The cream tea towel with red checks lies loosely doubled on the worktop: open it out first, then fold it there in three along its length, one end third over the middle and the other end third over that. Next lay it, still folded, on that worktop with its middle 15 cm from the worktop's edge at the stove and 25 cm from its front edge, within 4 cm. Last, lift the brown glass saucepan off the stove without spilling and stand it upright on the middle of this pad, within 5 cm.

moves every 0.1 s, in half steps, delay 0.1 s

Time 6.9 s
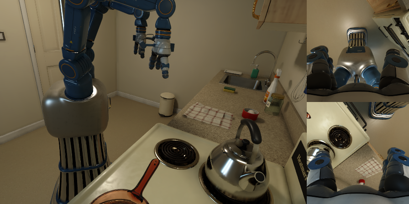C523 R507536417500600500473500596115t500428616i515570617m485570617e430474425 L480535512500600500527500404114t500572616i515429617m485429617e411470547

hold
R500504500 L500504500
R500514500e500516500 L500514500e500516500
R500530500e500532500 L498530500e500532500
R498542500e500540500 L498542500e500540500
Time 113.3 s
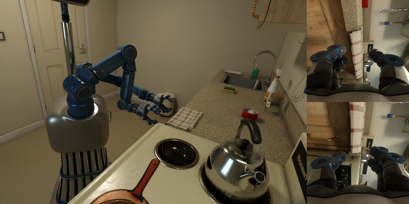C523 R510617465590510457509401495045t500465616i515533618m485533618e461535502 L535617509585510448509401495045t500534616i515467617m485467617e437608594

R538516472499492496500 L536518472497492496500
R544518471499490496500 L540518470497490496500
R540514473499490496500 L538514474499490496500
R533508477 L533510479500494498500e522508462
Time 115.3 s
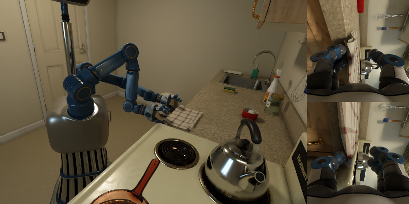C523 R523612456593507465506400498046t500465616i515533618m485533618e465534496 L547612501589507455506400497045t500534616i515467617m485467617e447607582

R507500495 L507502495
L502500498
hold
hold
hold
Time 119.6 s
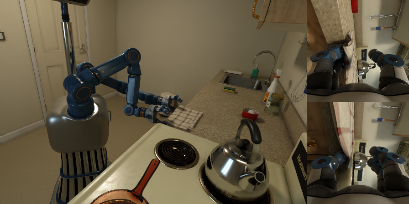C523 R524612456594496465497400501045t500465616i515533618m485533618e468540498 L549612500589496455497400502044t500534616i515467617m485468617e445616578

Rt500505500i500494500m500495500 Lt500494500i500505500m500505500
Rt500505500i500494500m500494500 Lt500494500i500505500m500505500
Rt500505500i500494500m500494500 Lt500494500i500505500m500505500
Rt500505500i500494500m500494500 Lt500494500i500505500m500505500
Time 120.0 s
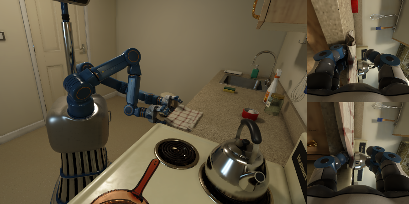C523 R524612455594496465497400501032t500472616i515525618m485527618e468540498 L549612500589496455497400502030t500526616i515473618m485473617e445616578

Rt500505500i500494500m500494500 Lt500494500i500506500m500505500
Rt500505500i500494499m500494499 Lt500494500i500506500m500505500
Rt500505500i500493499m500494499 Lt500494500i500506500m500505500
Rt500505500i500494500m500494500 Lt500494500i500506500m500505500
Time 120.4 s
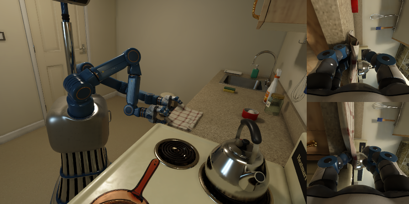C523 R524612455594496465497400501021t500477616i515519618m485520618e468540498 L549612500589496455497400502019t500520616i515479618m485478618e445616578

Rt500505500i500495500m500495500 Lt500494500i500506500m500505500
Rt500505500i500493502m500495500 Lt500494500i500506500m500506500
Rt500505500i500493502m500493503 Lt500494499i500508502m500506499
Rt500505500i500492501m500493503 Lt500494499i500508501m500507502
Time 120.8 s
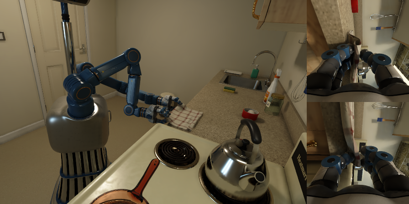C523 R524612455594496465497400501010t500482616i515514619m485515618e468540498 L549612500589496455497400502007t500514617i515484618m485483618e445616578

Rt500505500m500492500 Lt500494499i500508500m500507502
Rt500505500i500494498m500492498 Lt500495500i500507498m500507501
Rt500506500i500495498m500494498 Lt500495500m500507499
Rt500506500 Lt500495500i500504498m500506498
